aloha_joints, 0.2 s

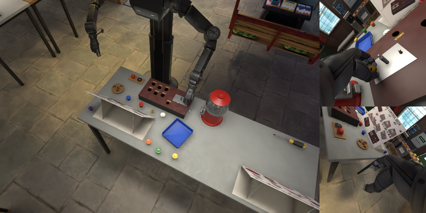R joints -12 63 -12 115 66 -45 -18, 396 -296 953, 0 0 -100, 76 65 0, 50, tips 13 8 104, 20 71 106, 5 71 105, -8 34 56, -18 33 50. L joints 0 69 -31 81 60 -21 15, 437 500 874, 0 0 -100, -100 -6 0, 15, tips 14 -26 104, 19 -53 104, 5 -56 105, -8 -34 53, -18 -32 48. Torso joints 880. Base. Camera 1252 720 2090, -47 -25 -84, -48 88 0
[0.006, 1.197, -0.547, 1.415, 1.044, -0.373, 0.261, 0.19, 0.014, -0.026, 0.104, 0.019, -0.053, 0.104, 0.005, -0.056, 0.105, -0.008, -0.034, 0.053, -0.018, -0.032, 0.048, -0.217, 1.103, -0.201, 2.008, 1.152, -0.782, -0.308, 0.62, 0.013, 0.008, 0.104, 0.020, 0.071, 0.106, 0.005, 0.071, 0.105, -0.008, 0.034, 0.056, -0.018, 0.033, 0.050, 0.880, 0.000, 0.000, 0.000]

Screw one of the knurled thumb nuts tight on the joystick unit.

[0.067, 1.171, -0.529, 1.246, 1.837, -0.487, -0.831, 0.01, 0.014, -0.037, 0.100, 0.019, -0.050, 0.103, 0.005, -0.047, 0.103, -0.008, -0.034, 0.051, -0.017, -0.033, 0.046, -0.221, 1.105, -0.199, 2.012, 1.149, -0.782, -0.304, 0.62, 0.013, 0.007, 0.105, 0.020, 0.071, 0.106, 0.005, 0.070, 0.105, -0.008, 0.034, 0.056, -0.018, 0.033, 0.050, 0.880, 0.000, 0.000, -0.001]
